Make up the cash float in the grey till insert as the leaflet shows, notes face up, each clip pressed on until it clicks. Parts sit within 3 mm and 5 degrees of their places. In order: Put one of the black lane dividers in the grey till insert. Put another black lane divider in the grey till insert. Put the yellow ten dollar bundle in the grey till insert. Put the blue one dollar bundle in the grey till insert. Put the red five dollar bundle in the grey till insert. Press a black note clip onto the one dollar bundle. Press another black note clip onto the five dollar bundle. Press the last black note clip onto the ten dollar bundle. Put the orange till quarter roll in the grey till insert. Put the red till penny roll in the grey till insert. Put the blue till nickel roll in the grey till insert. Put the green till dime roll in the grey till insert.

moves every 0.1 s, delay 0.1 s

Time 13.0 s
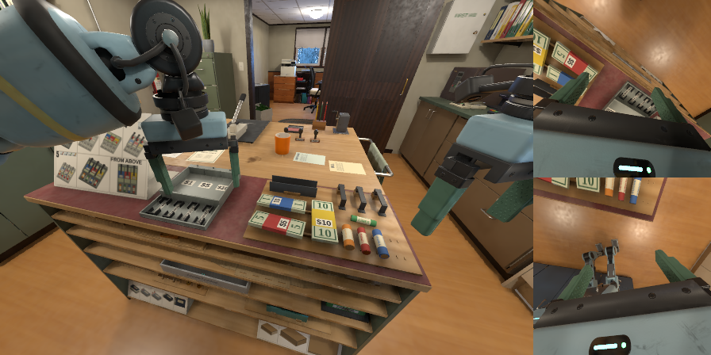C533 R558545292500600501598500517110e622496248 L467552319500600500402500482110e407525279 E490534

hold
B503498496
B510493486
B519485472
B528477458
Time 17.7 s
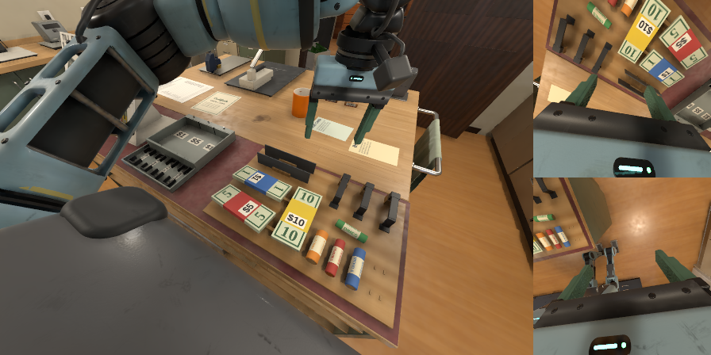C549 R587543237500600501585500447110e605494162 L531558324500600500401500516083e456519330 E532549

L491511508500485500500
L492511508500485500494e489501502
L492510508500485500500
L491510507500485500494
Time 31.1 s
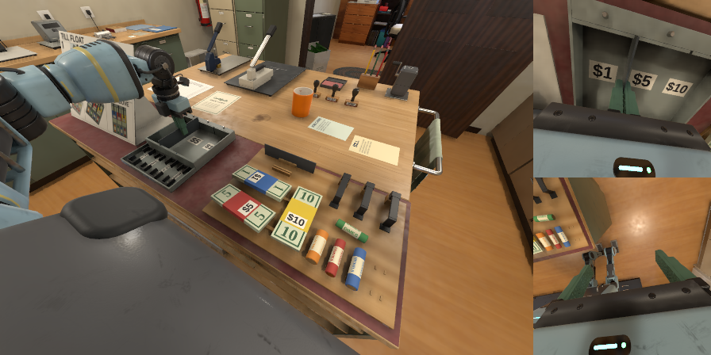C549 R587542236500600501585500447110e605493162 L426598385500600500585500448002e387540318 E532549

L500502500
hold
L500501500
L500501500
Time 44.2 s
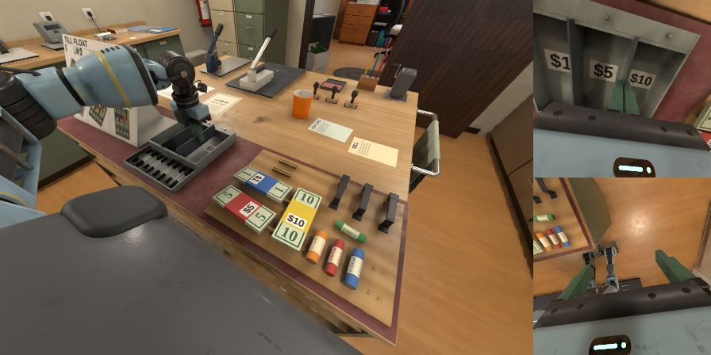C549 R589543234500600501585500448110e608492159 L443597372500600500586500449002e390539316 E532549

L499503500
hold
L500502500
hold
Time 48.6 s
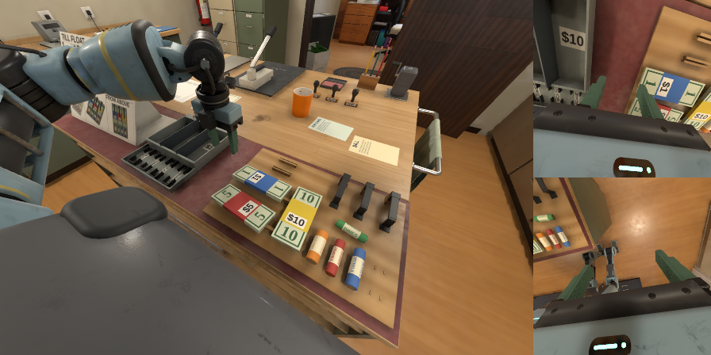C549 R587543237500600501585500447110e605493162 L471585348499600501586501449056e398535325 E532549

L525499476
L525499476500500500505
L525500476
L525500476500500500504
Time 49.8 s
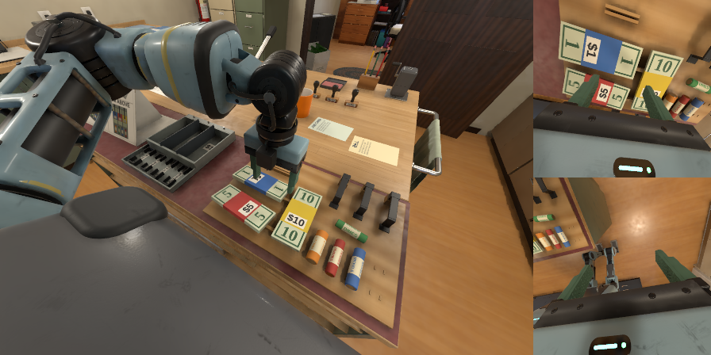C549 R587543237500600501585500447110e605494162 L504585316499600500587501450078e430527334 E532549

L523508479e529497500
L521509480
L516507484
L511505488
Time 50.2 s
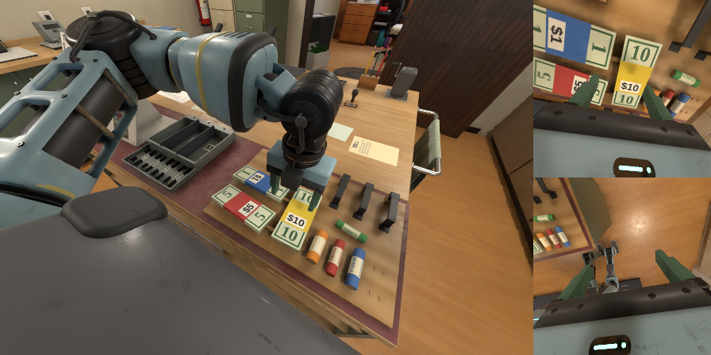C549 R587543237500600501585500447110e605494162 L515588307499600500587501451078e443527334 E532549

L506502494
hold
hold
L500502501
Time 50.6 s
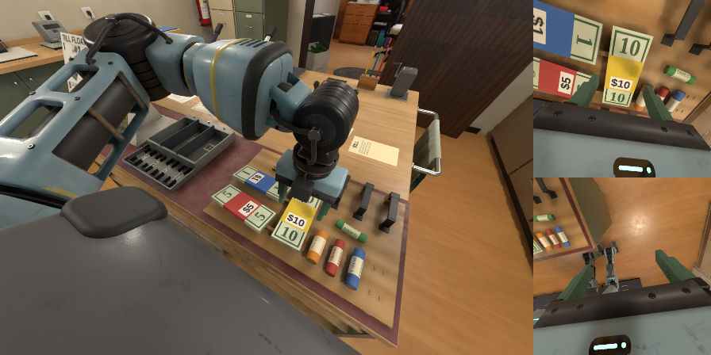C549 R589538231500600501585500447110e607488157 L521585299499600500587500450078e450522329 E532549

L500505501500499500500
L500508502
L501510502500500499500
L501512502500500499500
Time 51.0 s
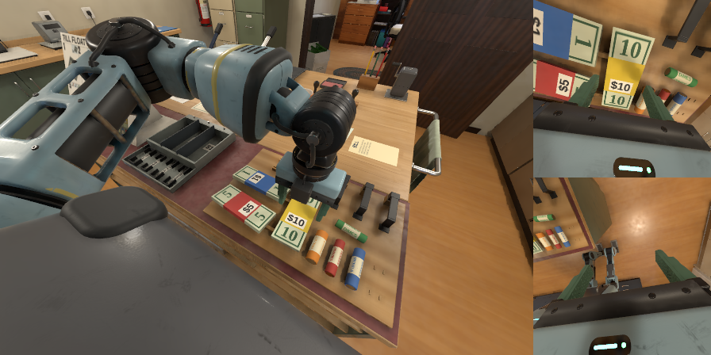C549 R589538231500600501585500447110e607488156 L521587299500600500587500451078e450523329 E532549

L501512501
L501511500
L500511500
L500509500
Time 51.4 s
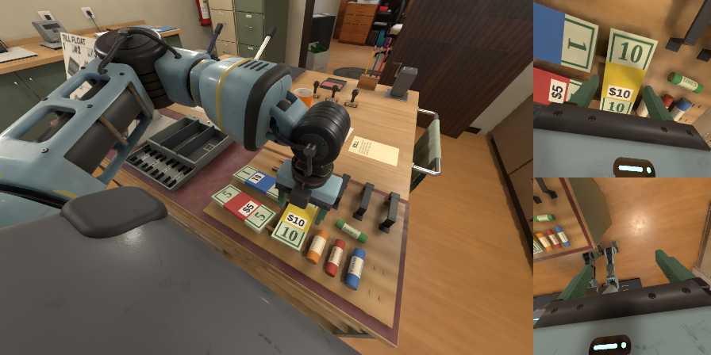C549 R589538231500600501585500447110e607488156 L521592300500600500587500451078e451526330 E532549

L500506500
L500503500
hold
hold
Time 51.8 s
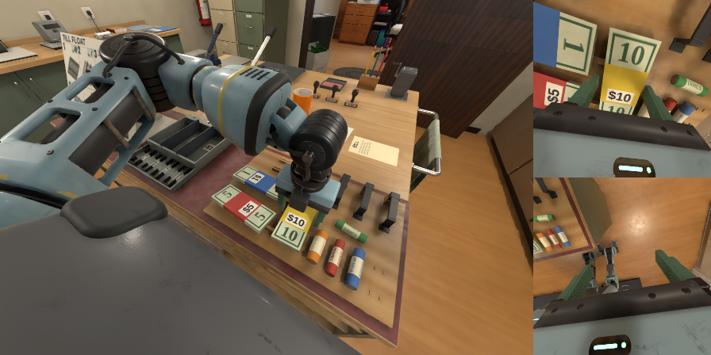C549 R589538231500600501585500447110e607488156 L521594300500600500587500451078e451527330 E532549

hold
L500500501500500500467
hold
L500500500
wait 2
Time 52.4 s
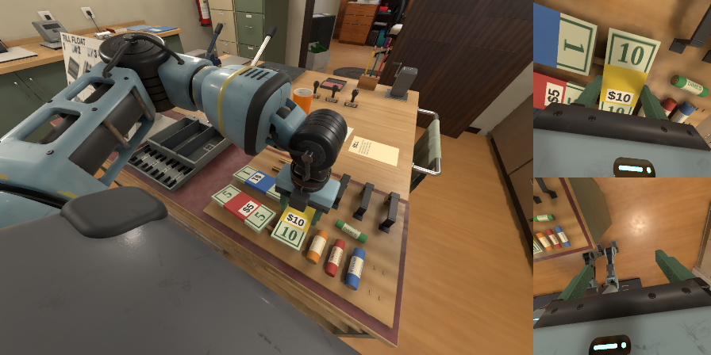C549 R589538231500600501585500447110e607488156 L521594300500600500587500451065e451527330 E532549

hold
L500493500
L500485500
L499479501
L496477503e494485497
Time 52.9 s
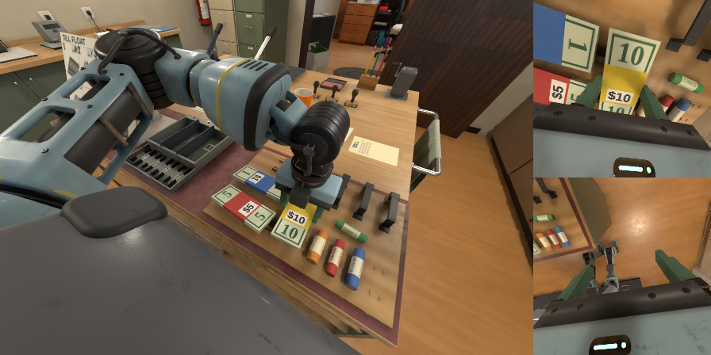C549 R587543237500600501585500447110e605494162 L518596305500600500587500451065e448531334 E532549

L490480509
L483487516
L478493522
L475497524
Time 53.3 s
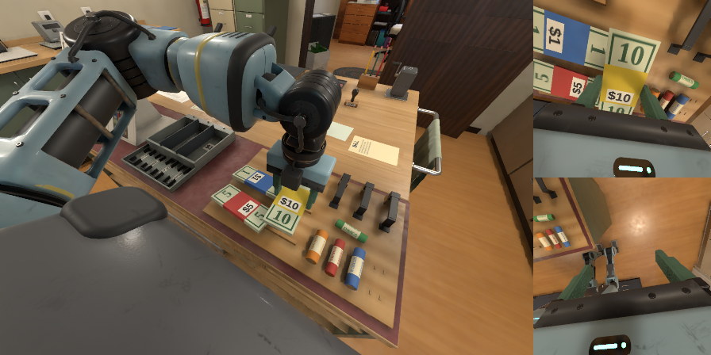C549 R587543237500600501585500447110e605494162 L513588310501600500587500451065e441527334 E532549

L474499524
L473499524500501500500
L473499524
L473499524e470502494
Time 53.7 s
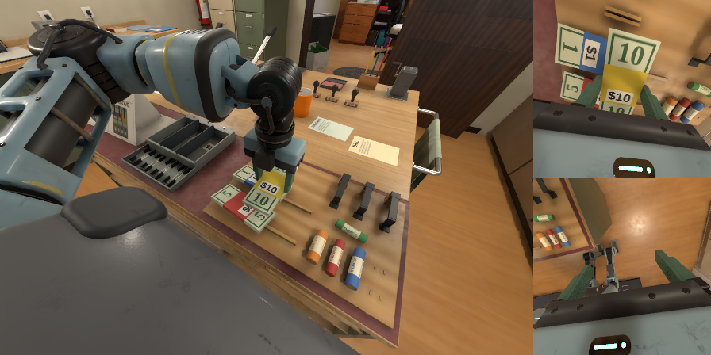C549 R587543237500600501585500447110e605494162 L501587320501600500587499451065e427529334 E532549

L474499524
L474498524
L474497524501501501500
L473498524
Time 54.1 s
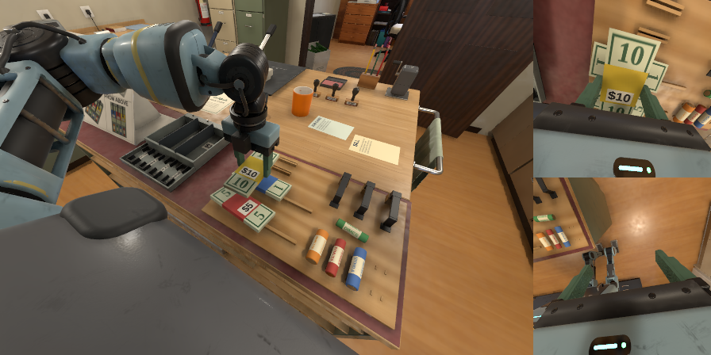C549 R586532231500600501584500446110e604484156 L491576326501600500586499449065e414521327 E532549

L473499524
L474499524500500500500e476504491
L474499525
L474499526
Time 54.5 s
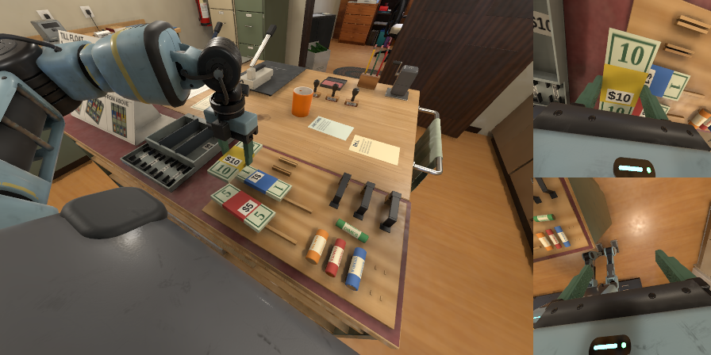C549 R587542236500600501585500447110e605493162 L478585341500600500586500449065e403533327 E532549

L474500524500501500500
L474499524
L474499524
L474499524
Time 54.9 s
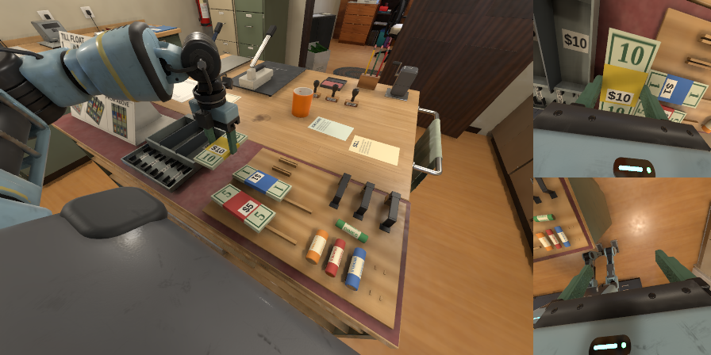C549 R587543236500600501585500447110e605493162 L467586352501600500586499449065e396536324 E532549

L474500524e490500493
L475500524
L476502522
L479504520
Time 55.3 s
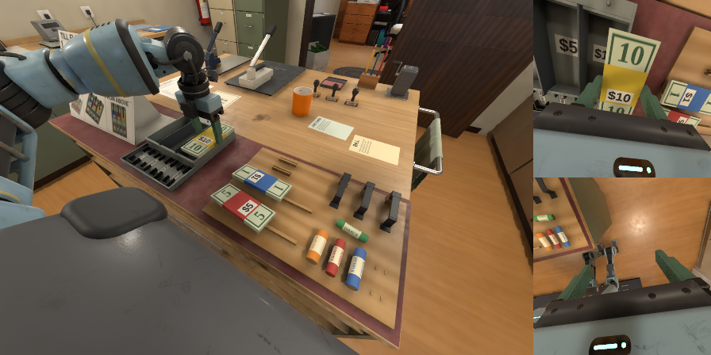C549 R587542236500600501585500447110e605493162 L455585362501600500586499449065e391536321 E532549

L483505516
L487504511
L493502506
hold
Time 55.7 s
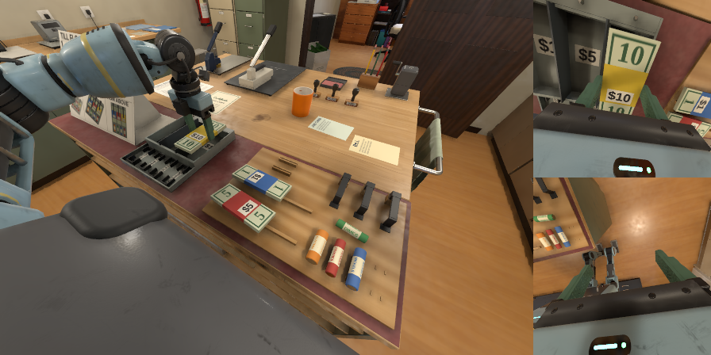C549 R587542236500600501585500447110e605493161 L449587368500600500586499449065e389538319 E532549

L501500500500501501500
hold
L500500500500500500500
hold
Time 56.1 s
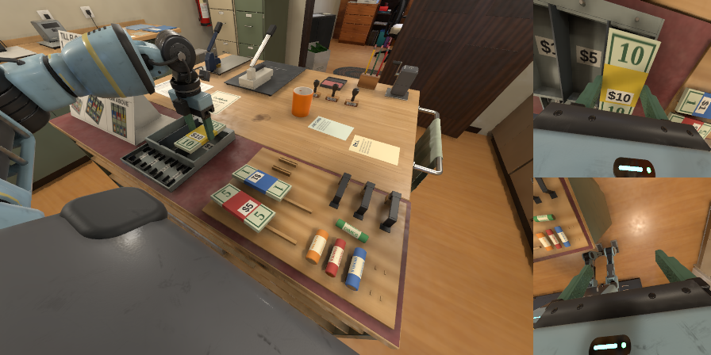C549 R587542236500600501585500447110e605493162 L449587368500600500585500448065e389538320 E532549

hold
hold
L500501500
L500502501
L500503501
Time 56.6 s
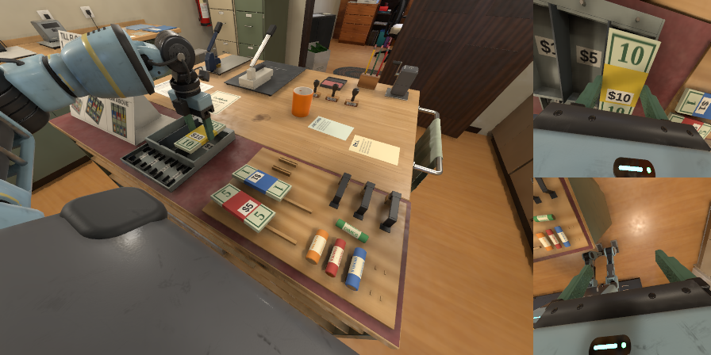C549 R587542236500600501585500447110e605493162 L448588368500600500586500448065e389538319 E532549

L501503501500500499500
L501503501
L500503501
L500503501
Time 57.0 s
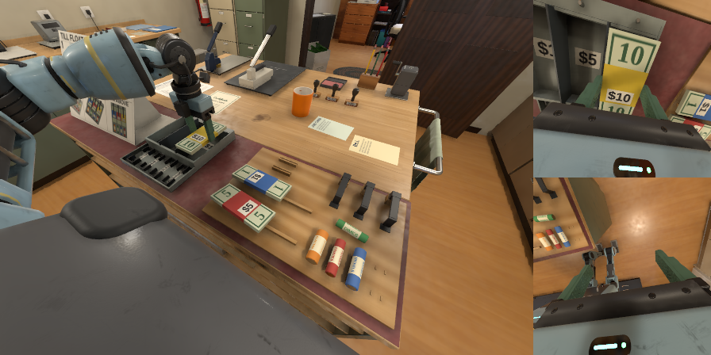C549 R587542236500600501585500447110e605493162 L449589369501600500586499448065e389538319 E532549

L500503500
L500503499
L500503499
L500502500
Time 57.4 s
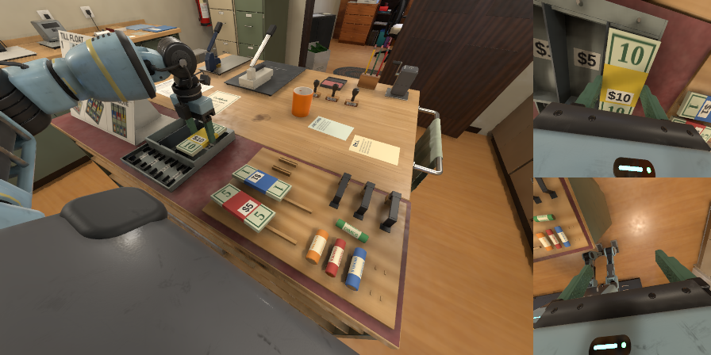C549 R587542236500600501585500447110e605493162 L449591369501600500586499448065e389539319 E532549

hold
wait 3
L501500500
hold
L500501500499500500500
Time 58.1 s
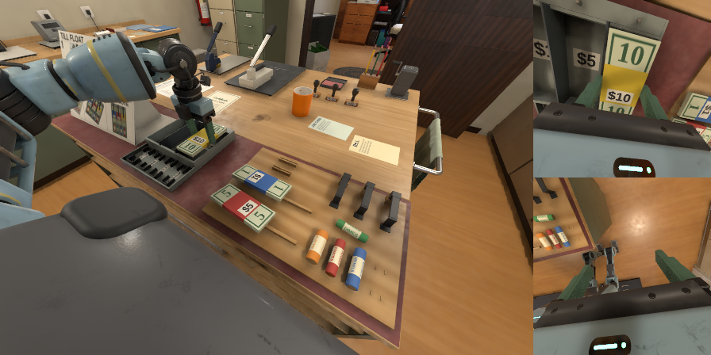C549 R587542236500600501585500447110e605493162 L449591369501600500586499448065e389539320 E532549

hold
L500500500
hold
hold
L500500500500500500514
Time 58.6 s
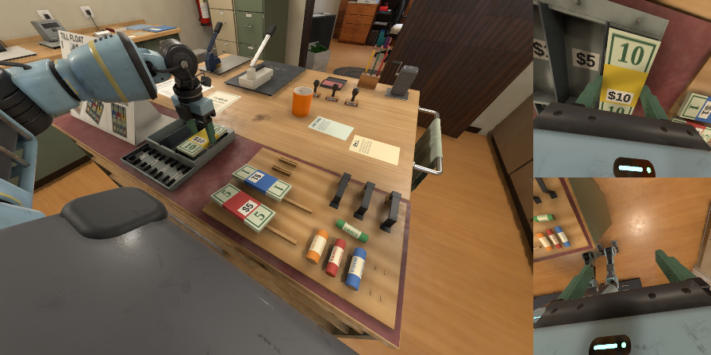C549 R587542236500600501585500447110e605493162 L449591369501600499586499448065e389539320 E532549

L500500500500500500513
hold
hold
hold
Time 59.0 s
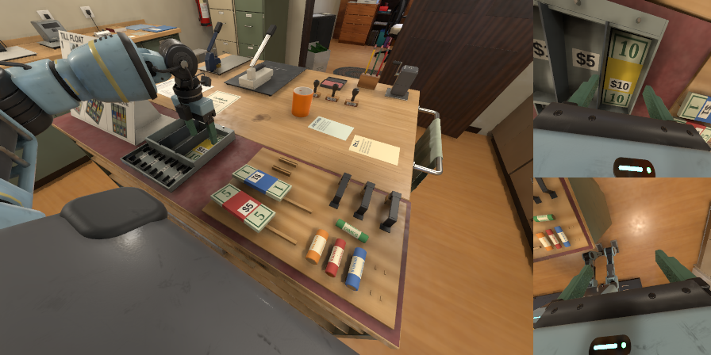C549 R587542236500600501585500447110e605493162 L449591369501600499586499448078e389539320 E532549

hold
L500493500
L501487499
L504486497500504500500
L507489495499508500500
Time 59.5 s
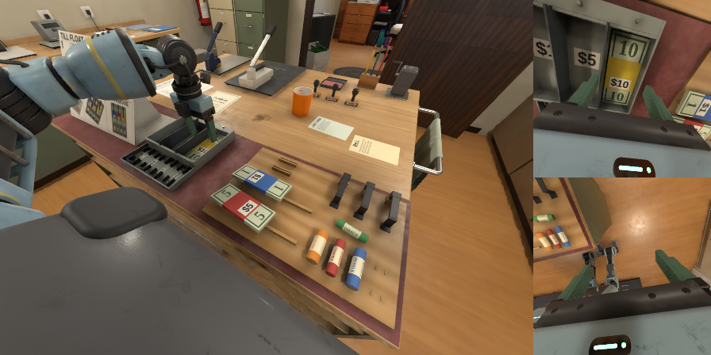C549 R587542236500600501585500447110e605493162 L449589369501600499586499448078e389539320 E532549

L510493492498512499500
L512498490498515499500
L513500489498516500500e505495503
L513500489497516500500
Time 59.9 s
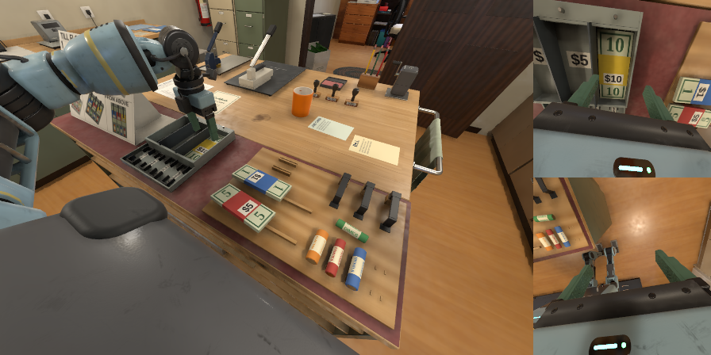C549 R587542236500600501585500447110e605493162 L453586365502600497576497435078e391538321 E532549

L514500489497515499500
L513501489497515499500
L513499489498516499500
L513499488498516499500
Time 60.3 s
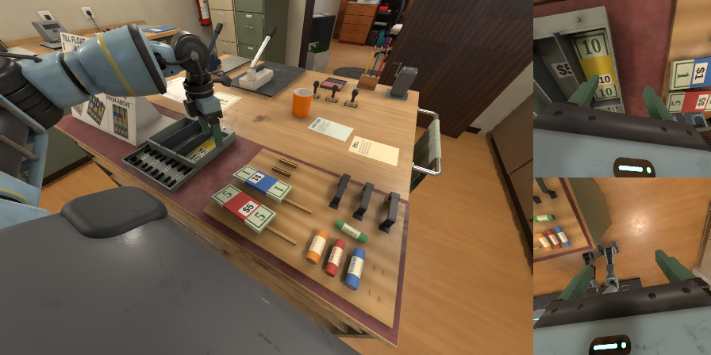C549 R587543237500600501585500447110e605494162 L459587361501600493558494419078e394537323 E532549

L513499489498515499500
L514499490498515500500
L514500489497516500500
L513500488497516499503
